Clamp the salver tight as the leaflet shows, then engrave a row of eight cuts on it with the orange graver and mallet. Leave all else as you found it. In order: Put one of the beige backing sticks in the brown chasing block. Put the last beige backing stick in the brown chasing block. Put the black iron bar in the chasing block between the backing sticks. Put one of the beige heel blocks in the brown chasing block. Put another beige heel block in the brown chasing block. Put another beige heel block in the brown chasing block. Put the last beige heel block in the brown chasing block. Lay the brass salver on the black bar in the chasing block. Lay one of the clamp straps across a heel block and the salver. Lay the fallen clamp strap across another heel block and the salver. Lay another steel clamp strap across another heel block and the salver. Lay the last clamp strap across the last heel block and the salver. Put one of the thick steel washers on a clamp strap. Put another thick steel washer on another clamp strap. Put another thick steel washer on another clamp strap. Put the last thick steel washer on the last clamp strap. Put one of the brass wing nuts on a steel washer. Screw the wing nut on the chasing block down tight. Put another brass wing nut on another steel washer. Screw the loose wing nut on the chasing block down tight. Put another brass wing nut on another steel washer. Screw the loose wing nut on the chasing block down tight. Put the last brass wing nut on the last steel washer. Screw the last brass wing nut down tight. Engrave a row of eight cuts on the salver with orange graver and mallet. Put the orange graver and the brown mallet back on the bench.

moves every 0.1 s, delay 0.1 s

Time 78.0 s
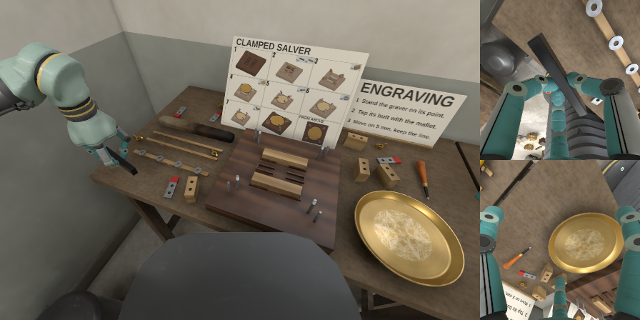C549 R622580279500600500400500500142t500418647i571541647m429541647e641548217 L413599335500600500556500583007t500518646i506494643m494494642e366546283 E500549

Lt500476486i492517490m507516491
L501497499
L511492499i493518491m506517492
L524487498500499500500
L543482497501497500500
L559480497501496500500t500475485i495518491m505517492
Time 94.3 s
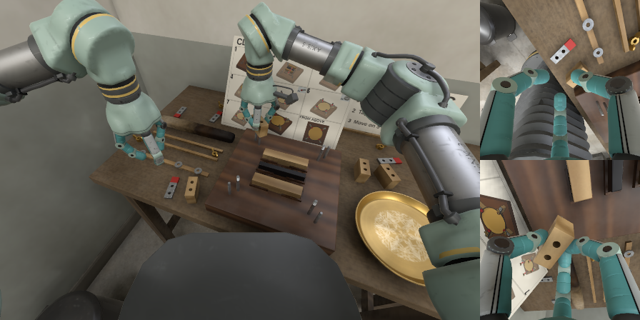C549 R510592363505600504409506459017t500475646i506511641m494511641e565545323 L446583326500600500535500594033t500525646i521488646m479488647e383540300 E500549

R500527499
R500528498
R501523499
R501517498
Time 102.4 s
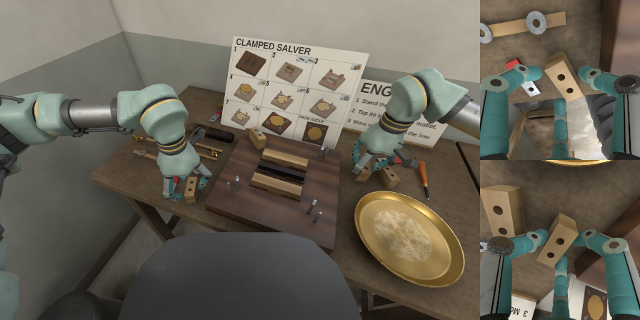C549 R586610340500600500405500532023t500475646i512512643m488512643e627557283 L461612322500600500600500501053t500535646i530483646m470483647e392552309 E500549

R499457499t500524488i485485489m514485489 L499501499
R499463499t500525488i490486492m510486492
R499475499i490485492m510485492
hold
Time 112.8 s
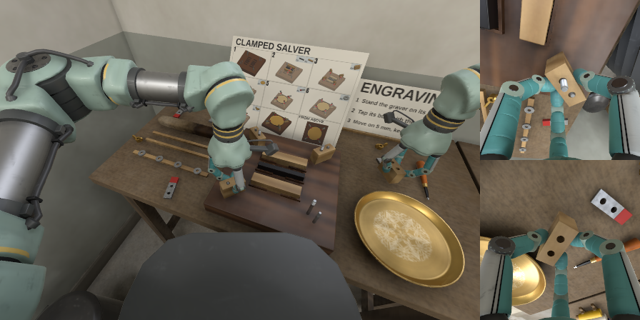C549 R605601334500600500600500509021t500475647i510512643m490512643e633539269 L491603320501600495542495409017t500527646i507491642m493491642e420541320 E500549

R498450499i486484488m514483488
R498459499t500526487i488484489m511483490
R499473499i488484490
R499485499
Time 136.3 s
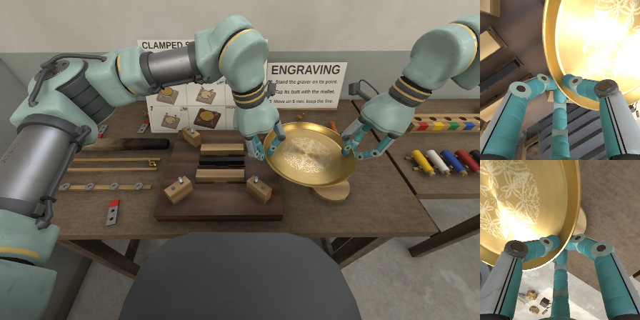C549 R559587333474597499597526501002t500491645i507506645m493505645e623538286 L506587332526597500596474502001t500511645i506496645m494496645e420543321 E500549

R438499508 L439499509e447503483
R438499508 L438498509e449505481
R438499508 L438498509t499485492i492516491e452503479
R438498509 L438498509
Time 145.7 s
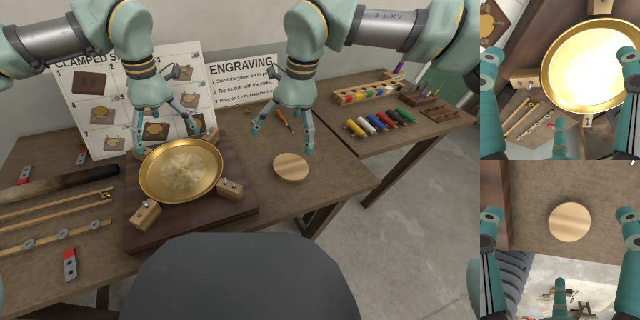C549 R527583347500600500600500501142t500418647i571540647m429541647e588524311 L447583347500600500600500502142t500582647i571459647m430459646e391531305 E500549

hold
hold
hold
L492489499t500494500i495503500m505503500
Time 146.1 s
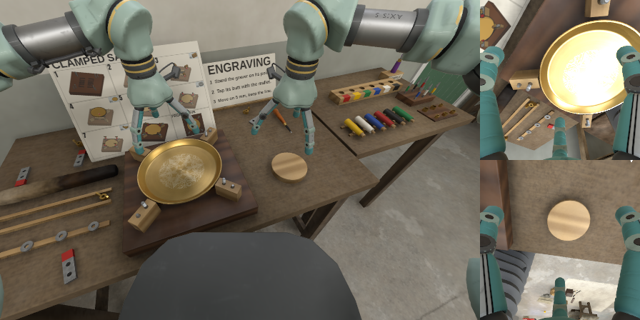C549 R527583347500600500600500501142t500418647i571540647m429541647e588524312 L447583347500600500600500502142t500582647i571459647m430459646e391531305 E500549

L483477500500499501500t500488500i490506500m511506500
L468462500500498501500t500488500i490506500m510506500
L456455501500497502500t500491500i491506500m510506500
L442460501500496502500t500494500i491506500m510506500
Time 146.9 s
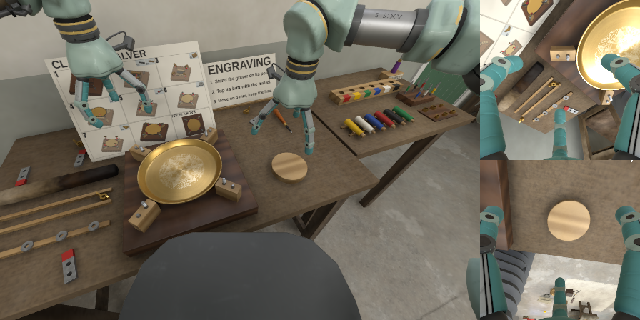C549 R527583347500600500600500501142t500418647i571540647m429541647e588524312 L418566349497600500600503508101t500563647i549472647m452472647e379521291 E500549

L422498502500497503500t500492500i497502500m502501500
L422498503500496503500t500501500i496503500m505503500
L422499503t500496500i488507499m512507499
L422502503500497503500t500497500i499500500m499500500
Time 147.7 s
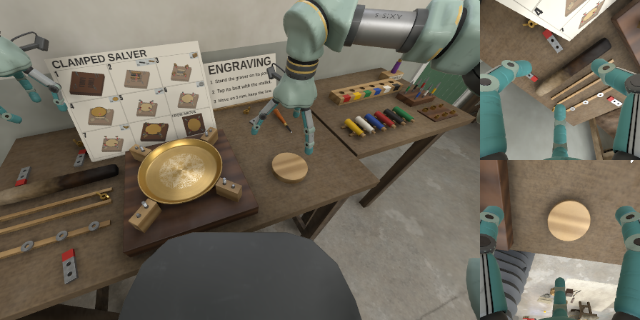C549 R527583347500600500600500501142t500418647i571540647m429541647e588524312 L368571351493600499599508515085t500552647i543475647m457475647e371525282 E500549

L466565501500497503500
L474567500500497503500m499499500
L478564500500497503500
L485553499
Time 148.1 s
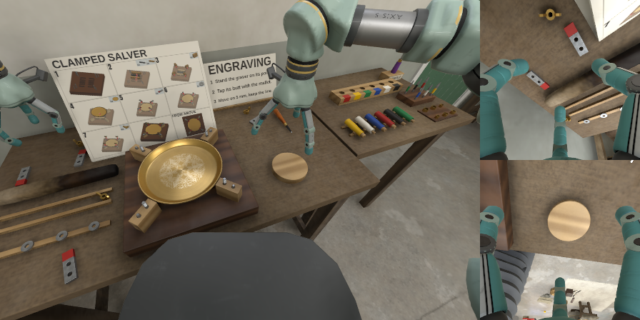C549 R527583347500600500600500501142t500418647i571540647m429541647e588524312 L356592352490599497598511519089t500553647i545474646m454474646e368536283 E500549

L491541499
L497523499
L500510499
hold
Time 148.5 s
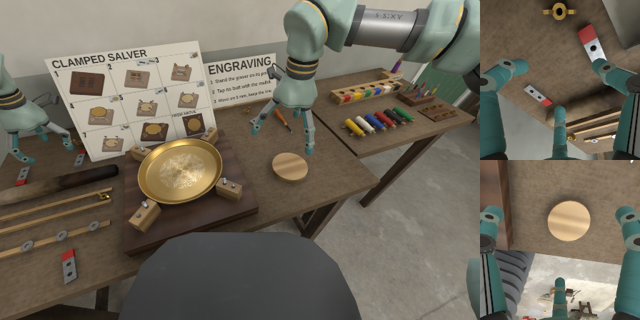C549 R527583347500600500600500501142t500418647i571540647m429541647e588524312 L352606352489599497597512520089t500553647i545474646m454474646e368542283 E500549

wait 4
L502498499
hold
hold
L503506497
L504515496
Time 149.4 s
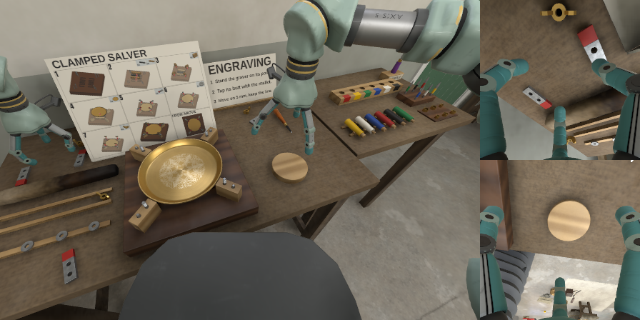C549 R527583347500600500600500501142t500418647i571540647m429541647e588524312 L353606352489599497597512520089t500553647i545474646m454474646e368542283 E500549

L504520495
L503520496
L498514496
L493508495
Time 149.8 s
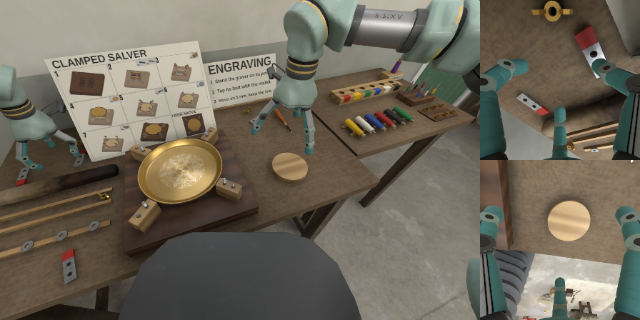C549 R527583347500600500600500501142t500418647i571540647m429541647e588524312 L353613351488599497597512520089t500553647i545474646m454474646e367545282 E500549

L488503493
L483501492
L480501491500499501500
L480500491t500498500
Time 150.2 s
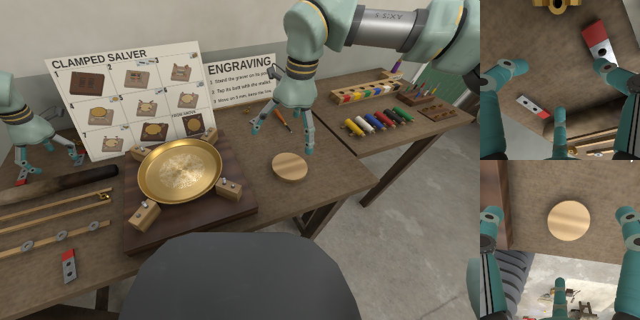C549 R527583347500600500600500501142t500418647i571540647m429541647e588524312 L349614350489599498597511520090t500554647i545474646m454474646e365546281 E500549

L483496492
L488491494
L496483497
L505478500
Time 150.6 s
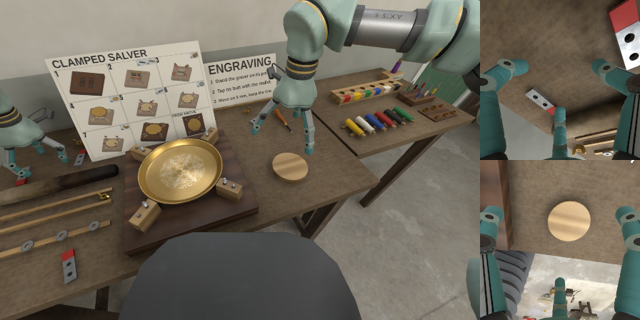C549 R527583347500600500600500501142t500418647i571540647m429541647e589524312 L344614347488599498597512521089t500553647i545474646m454474646e365545280 E500549

L511474502
L515475504
L512481502
L507489501
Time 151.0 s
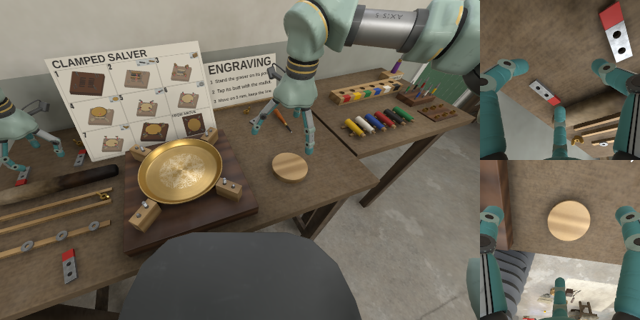C549 R527583347500600500600500501142t500418647i571540647m429541647e588524312 L347606349488599498597512521089t500553647i545474646m454474646e366542280 E500549

hold
hold
hold
L506504503
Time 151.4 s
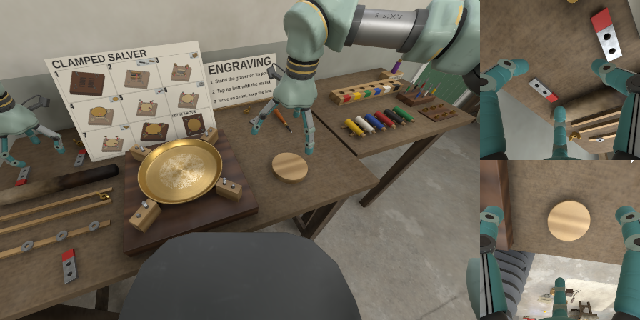C549 R527583347500600500600500501142t500418647i571540647m429541647e588524312 L348605349488599498597512521089t500553647i545474646m454474646e366541280 E500549

L511510507
L515515511500501500500
L516517512
L512517509
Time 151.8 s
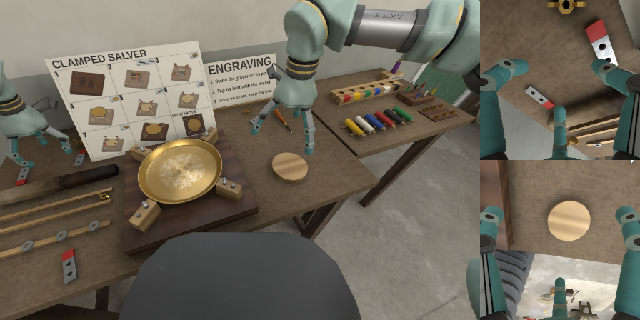C549 R527583347500600500600500501142t500418647i571540647m429541647e588524312 L351609352488599497597512521089t500553647i545474646m454474646e368543283 E500549

L508515504
L504512501
L502510499
hold
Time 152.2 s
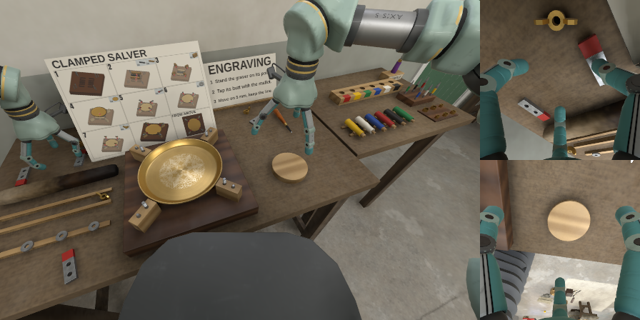C549 R527583347500600500600500501142t500418647i571540647m429541647e588524312 L353614354489599498597512520089t500552647i545474646m454474646e369546285 E500549

Lt500501500
hold
Lt500502500
hold
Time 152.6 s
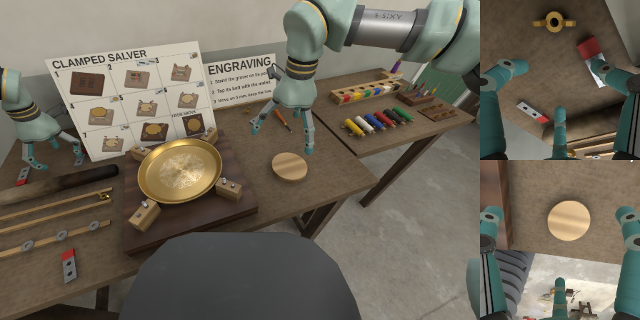C549 R527583347500600500600500501142t500418647i571540647m429541647e588524312 L353614354489599498597511520088t500551646i545474646m454474646e368546285 E500549

Lt500503501
L498498496500498501500t500511501i507496500m494496500
L496491493500495500500t500519500i514492500m486492500
L496488492500494499500t500533497i520488500m480489500
L497489494t500531496i520489500m480489500
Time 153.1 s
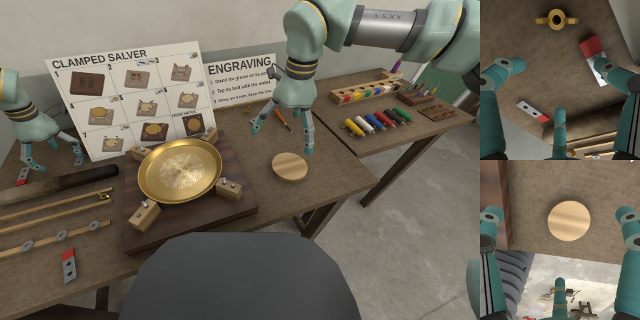C549 R527583347500600500600500501142t500418647i571540647m429541647e588524312 L352614353490599498597510523111t500565647i554468647m446468647e368545284 E500549

Lt500512500
hold
L501500498
L501505498t500497501
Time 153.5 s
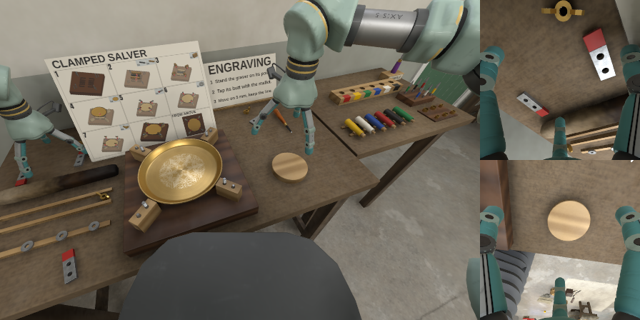C549 R527583347500600500600500501142t500418647i571540647m429541647e588524312 L352612352491600498596510526142t500584646i571459647m429459647e367545283 E500549

L501508498
L501507498
L500504499
L497501498
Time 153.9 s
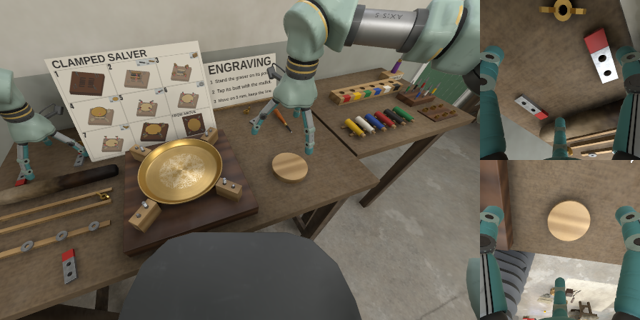C549 R527583347500600500600500501142t500418647i571540647m429541647e588524312 L352614351491600497596510526142t500582647i571459647m429459647e367546283 E500549

L492500497
L487499495
L483498494
L481498493
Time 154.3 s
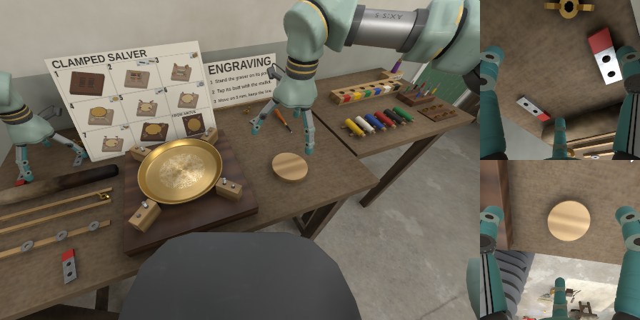C549 R527583347500600500600500501142t500418647i571540647m429541647e588524312 L348615351491600498596510526142t500582647i571459647m429459647e367547283 E500549

L480498493
L482498493
L486498494
L491498496
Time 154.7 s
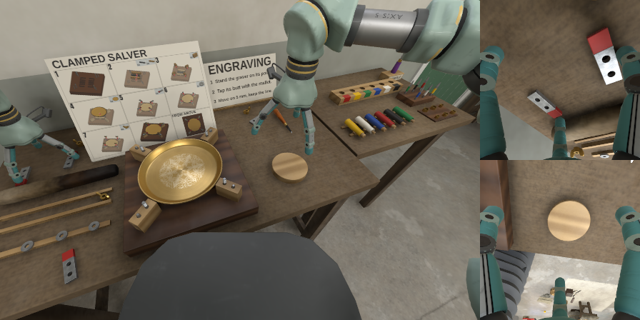C549 R527583347500600500600500501142t500418647i571540647m429541647e588524312 L342615349491600498596510526142t500582647i571459647m429459647e367547282 E500549

L497495498
L501489499
L505481500
L507473500
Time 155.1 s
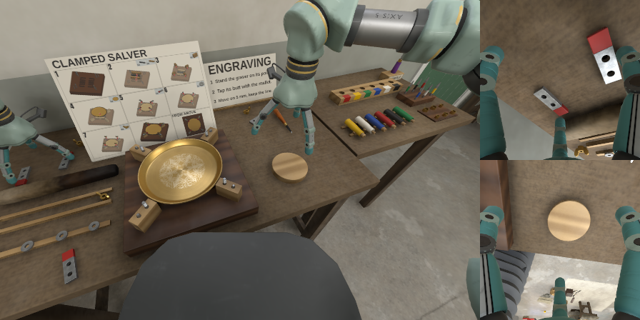C549 R527583347500600500600500501142t500418647i571540647m429541647e588524312 L340613349491600498596510526142t500582647i571459647m429459647e367546282 E500549

L506473500
L504481499
hold
L502496499
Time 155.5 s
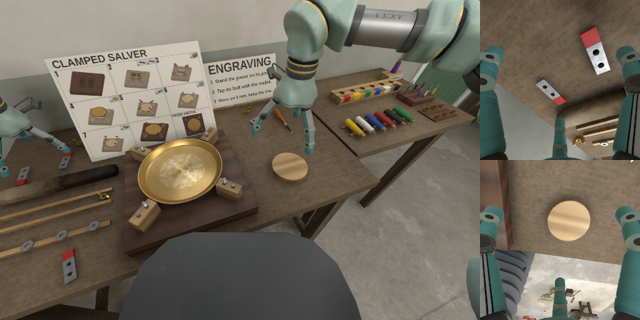C549 R527583347500600500600500501142t500418647i571540647m429541647e588524312 L342606349491600498596510526142t500582647i571459647m429459647e367543282 E500549

hold
hold
L503490491500487500500t500492500i492504500m507504500
L504482483500473500500t500488500i489506500m511506500
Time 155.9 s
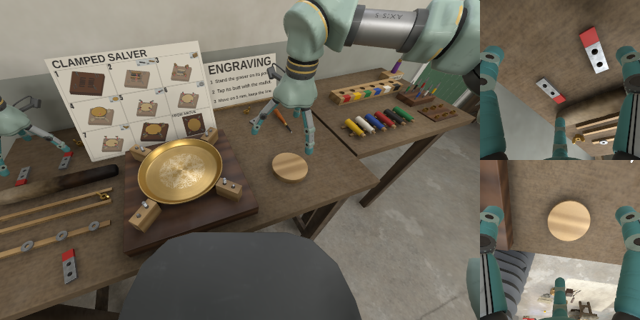C549 R527583347500600500600500501142t500418647i571540647m429541647e588524312 L342606349491600497595510528142t500580647i569460647m431460647e367542282 E500549

L504476474501459499500t500489499
L504476470501450499500t500492499i491505499m509505499
L502481468501445499500t500494500i491505500m509505500
L501486469501443499500t500495501i490506500m510506500
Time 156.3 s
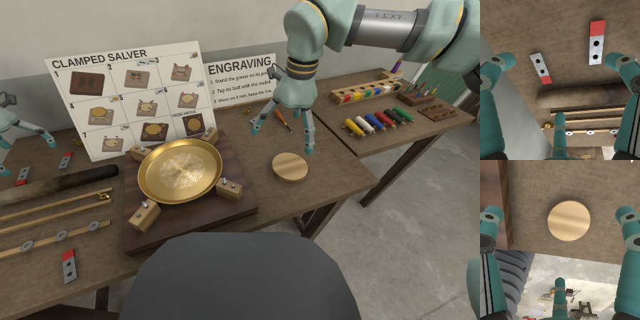C549 R527583347500600500600500501142t500418647i571540647m429541647e588524312 L343599340494600494569508572115t500567646i556468647m444467647e362540274 E500549

L500490470501443499500t500495500i490506500m510506500
L499492471501442499500t500493500i490506500m510506500
L498493473502442500500t500492500i490506500m510506500
L498494475502442500500t500492500i490506499m510506499
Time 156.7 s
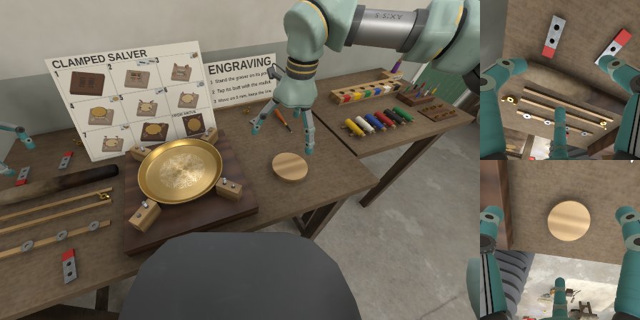C549 R527583347500600500600500501142t500418647i571540647m429541647e588524312 L343596331499600494510506599091t500559647i544475647m456474647e358541265 E500549

L497495479502443500500t500492500i490506494m510506494
L497497483501443500500t500491500i490506490m510506490
L495498490501442501500t500491500i489506488m511506488
L494500496501442501500t500489495i491505491m509505491
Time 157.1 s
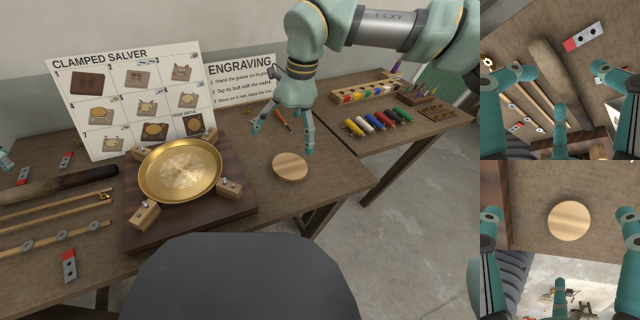C549 R527583347500600500600500501142t500418647i571540647m429541647e588524312 L341596325502600496448504585063t500548647i531483637m469482637e356544259 E500549

L492502504501442501500t500488491i496502495m504502495
L491504511501442502500t500488488i498501498m502501498
L489506519501442502500t500489491i499501499m502501499
L488507525501442502500t500494500i495503498m505503498
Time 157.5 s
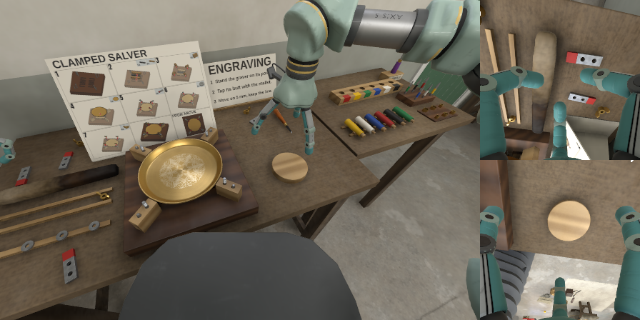C549 R527583347500600500600500501142t500418647i571540647m429541647e588524312 L338597328502600499406502534046t500533635i526485632m474485632e356545261 E500549

L488508528501443502500t500504505i499500500m501500500
L488509528500445502500t500502501
L491513522500457502500t500498495i502499501m498499501
L494516514500470502500t500497496i499501500m501501500
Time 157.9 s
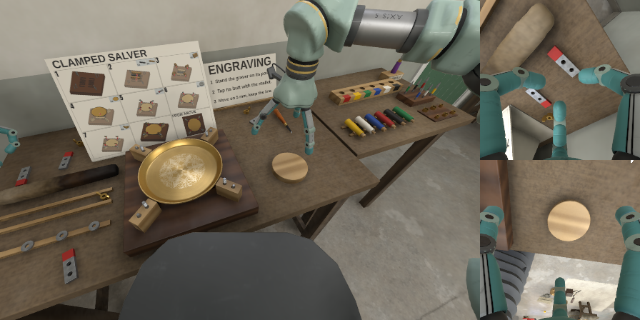C549 R527583347500600500600500501142t500418647i571540647m429541647e588524312 L333601337501600499404501474044t500533636i525486632m475485632e361546273 E500549

L498513507t500495497i493504497m507504497
L499507502t500500499i499500500m501501500
L501501500501498500500t500495496i497502498m503502498
Lt500500499i505498502m495498502
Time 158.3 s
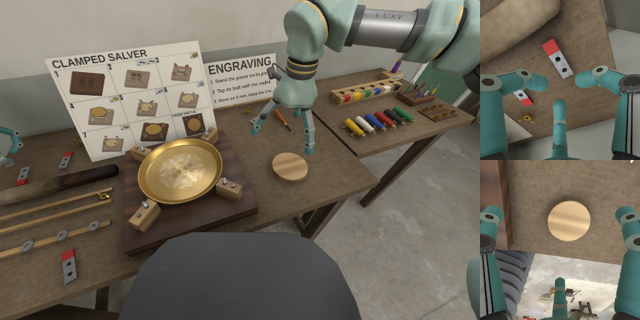C549 R527583347500600500600500501142t500418647i571540647m429541647e589524312 L333605340500600500408500461037t500529633i522487631m479488631e362548275 E500549

hold
hold
L502507499
L503515499
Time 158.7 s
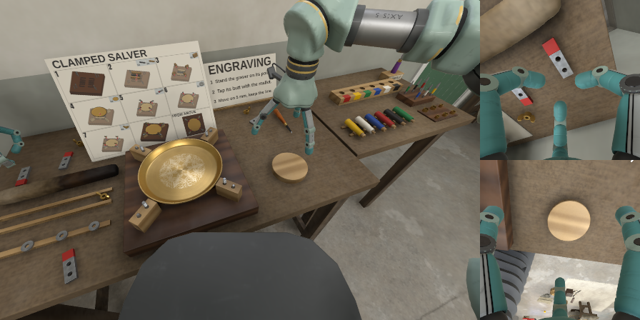C549 R527583347500600500600500501142t500418647i571540647m429541647e588524312 L333605340500600500408500461042t500529632i525486633m475486633e362549275 E500549

L504524498
L504528498
L503529499
L503527499
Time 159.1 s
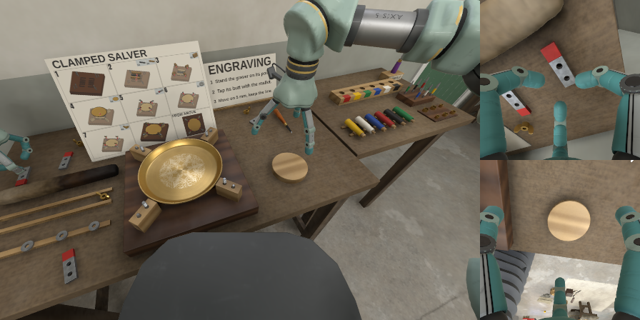C549 R527583347500600500600500501142t500418647i571540647m429541647e588524312 L333614339500600500408500461042t500529632i526486633m474486633e362553274 E500549

L502522499
L502516499
L501509499
hold
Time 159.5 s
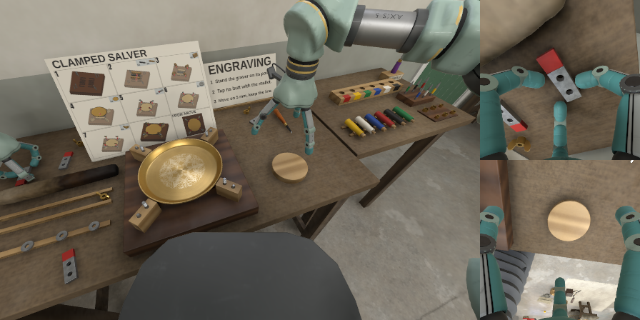C549 R527583347500600500600500501142t500418647i571540647m429541647e588524312 L334621340500600500408500461042t500529632i526486633m474486633e362556275 E500549

hold
Li500499500m500499500
hold
hold
Lt500494500i496502500m504502500
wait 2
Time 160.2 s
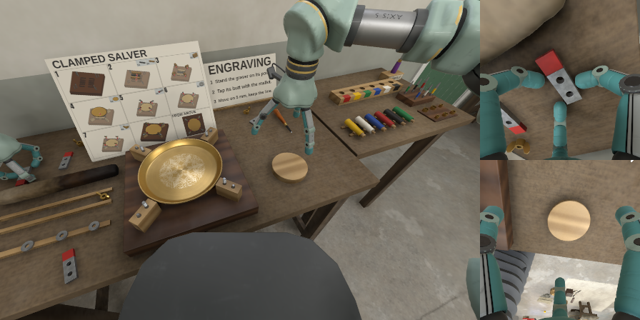C549 R527583347500600500600500501142t500418647i571540647m429541647e588524312 L333621340500600500408500461038t500526632i524486632m476486632e362556275 E500549

Lt500502500i496502500m504502500
Li496502500
Lm504502500
L501499498i496502501m504502501
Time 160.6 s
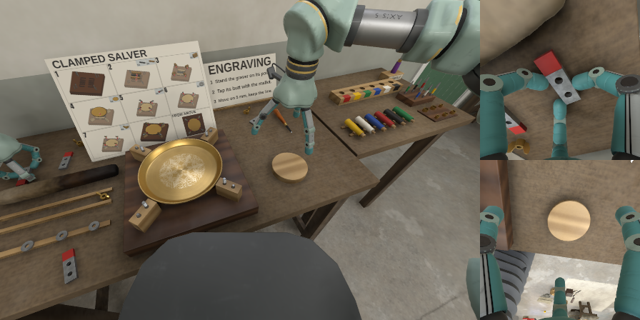C549 R527583347500600500600500501142t500418647i571540647m429541647e588524312 L333621340500600500408500461032t500526632i520489632m480488632e362556275 E500549

Li496502501m504502501
Lm504502501
Li496503500m504503500
Li496503500m504503500
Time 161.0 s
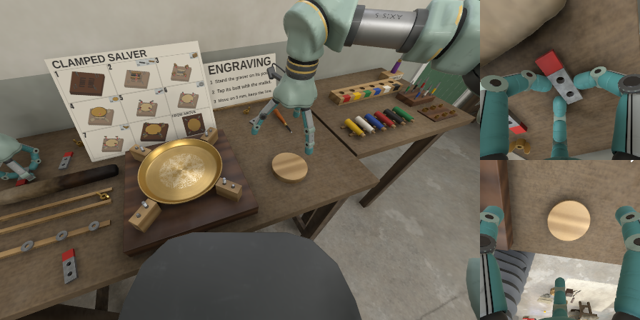C549 R527583347500600500600500501142t500418647i571540647m429541647e588524312 L334621340500600500408500461027t500527632i516490633m484491633e362556275 E500549

Li496503500m504503500
L501497499i496503500m499500500
L501493499i496503500
L501487499t500505501i496503500
